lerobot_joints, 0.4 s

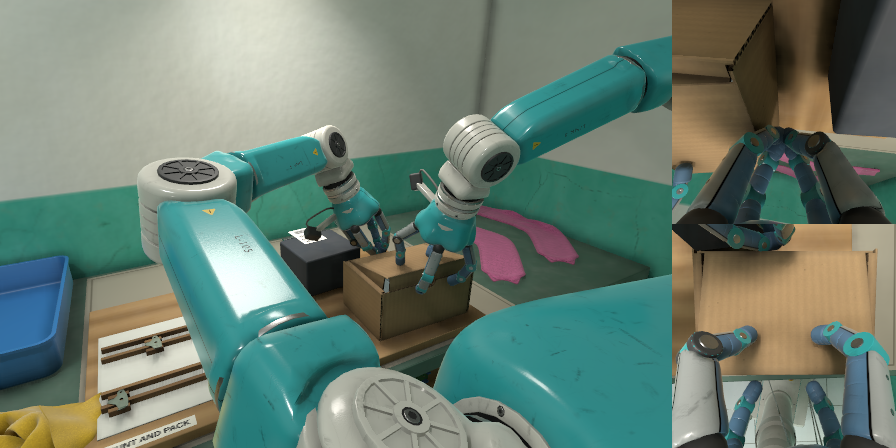R joints 135 29 -100 100 -74 63 40, 434 40 118, 37 6 -93, -53 -81 -26, 68, tips 0 -41 123, 41 0 123, 0 41 123, -40 0 123. L joints 101 44 -79 71 -56 72 102, 562 70 97, -4 -48 -88, 54 73 -43, 0, tips 0 5 124, 5 0 124, 0 -5 122, -5 0 124. Torso joints 295. Base. Camera -68 334 415, 89 -26 -37, -28 -96 0
{"right_j1.pos": 134.9, "right_j2.pos": 28.6, "right_j3.pos": -99.7, "right_j4.pos": 99.9, "right_j5.pos": -74.4, "right_j6.pos": 62.5, "right_j7.pos": 39.8, "right_grip.pos": 54, "right_thumb_x.pos": 0.0, "right_thumb_y.pos": -40.5, "right_thumb_z.pos": 123.1, "right_index_x.pos": 40.7, "right_index_y.pos": 0.0, "right_index_z.pos": 122.7, "right_middle_x.pos": 0.0, "right_middle_y.pos": 41.2, "right_middle_z.pos": 123.0, "right_ring_x.pos": -40.3, "right_ring_y.pos": 0.0, "right_ring_z.pos": 123.0, "left_j1.pos": 100.9, "left_j2.pos": 44.1, "left_j3.pos": -79.5, "left_j4.pos": 71.4, "left_j5.pos": -56.3, "left_j6.pos": 71.5, "left_j7.pos": 101.6, "left_grip.pos": 0, "left_thumb_x.pos": 0.0, "left_thumb_y.pos": 4.6, "left_thumb_z.pos": 123.7, "left_index_x.pos": 5.2, "left_index_y.pos": 0.0, "left_index_z.pos": 123.9, "left_middle_x.pos": 0.0, "left_middle_y.pos": -5.1, "left_middle_z.pos": 122.2, "left_ring_x.pos": -5.4, "left_ring_y.pos": 0.0, "left_ring_z.pos": 123.9, "t1.pos": 294.8, "forward.pos": 0.0, "left.pos": 0.0, "turn_left.pos": 0.0}

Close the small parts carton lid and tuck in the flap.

{"right_j1.pos": 131.0, "right_j2.pos": 27.2, "right_j3.pos": -98.3, "right_j4.pos": 94.5, "right_j5.pos": -68.6, "right_j6.pos": 65.9, "right_j7.pos": 33.1, "right_grip.pos": 54, "right_thumb_x.pos": 0.0, "right_thumb_y.pos": -40.7, "right_thumb_z.pos": 123.7, "right_index_x.pos": 37.7, "right_index_y.pos": 0.0, "right_index_z.pos": 123.7, "right_middle_x.pos": 0.0, "right_middle_y.pos": 41.3, "right_middle_z.pos": 123.2, "right_ring_x.pos": -40.7, "right_ring_y.pos": 0.0, "right_ring_z.pos": 123.1, "left_j1.pos": 100.9, "left_j2.pos": 44.1, "left_j3.pos": -79.4, "left_j4.pos": 71.4, "left_j5.pos": -56.3, "left_j6.pos": 71.5, "left_j7.pos": 101.6, "left_grip.pos": 0, "left_thumb_x.pos": 0.0, "left_thumb_y.pos": -23.4, "left_thumb_z.pos": 100.4, "left_index_x.pos": -31.8, "left_index_y.pos": 0.0, "left_index_z.pos": 87.5, "left_middle_x.pos": 0.0, "left_middle_y.pos": 28.6, "left_middle_z.pos": 90.3, "left_ring_x.pos": 31.8, "left_ring_y.pos": 0.0, "left_ring_z.pos": 87.5, "t1.pos": 294.7, "forward.pos": 0.0, "left.pos": 0.0, "turn_left.pos": 0.0}
